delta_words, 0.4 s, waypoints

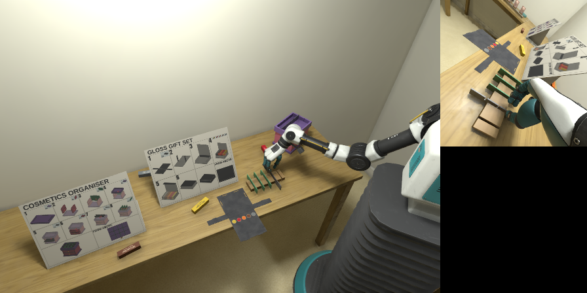R 247 1126 1007, 0 100 0, -92 0 -38, 14, tips 15 32 124, 24 61 125, 7 61 125, -10 40 66, -21 39 60. Base. Camera 1981, -1 69 72, 100 2 0

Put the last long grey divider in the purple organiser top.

R left 2 down 38 near 2 tipaway 0 open 1t500499500i500500501m500500500r500500500l500500500 B500500500
